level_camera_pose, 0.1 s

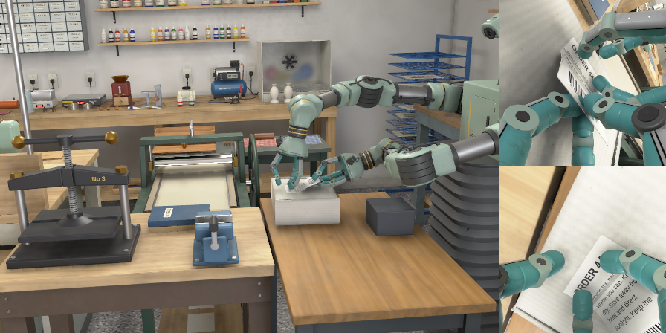R 104 523 1662, -22 97 -12, 98 22 -1, 34, tips 0 -26 146, 22 12 146, -22 13 147. L 200 515 1661, -94 34 -1, -34 -94 0, 0, tips 0 9 146, 6 -3 146, -6 -3 147. Base. Camera 622, -1 27 96, 100 3 0
R526631666478597488598522499034t500500500i500500500m500500500 L550629665406534499466406500000t500500500i500500500m500500500 B500500500

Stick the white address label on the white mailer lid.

R526631666478597488598522499036i501501501 Lt500489495i488507492m514508491
